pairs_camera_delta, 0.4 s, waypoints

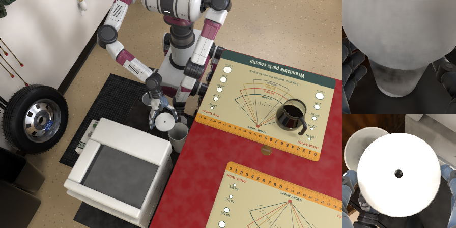R -35 36 1683, 22 87 44, -96 28 -6, 108, tips 0 -64 145, 23 79 145, 0 61 147, -23 79 145. L 52 155 1878, 1 99 -12, -100 2 7, 90, tips 0 55 145, 23 -52 147, 0 -53 147, -23 -53 147. Camera 1810, -8 -45 -89

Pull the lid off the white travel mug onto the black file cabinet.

R: position x=-114 y=-41 z=+32 rotation rx=+1.4 ry=+5.4 rz=+10.9 grip=-15 thumb thumb_x=+0 thumb_y=+24 thumb_z=+3 index index_x=+0 index_y=+0 index_z=+0 middle middle_x=+0 middle_y=-43 middle_z=-2 ring ring_x=+0 ring_y=+0 ring_z=+0 | L: position x=-8 y=-122 z=-40 rotation rx=+4.0 ry=+1.2 rz=+1.8 grip=+28 thumb thumb_x=+0 thumb_y=+14 thumb_z=+0 index index_x=+0 index_y=-15 index_z=+0 middle middle_x=+0 middle_y=-15 middle_z=+0 ring ring_x=+0 ring_y=-15 ring_z=+0
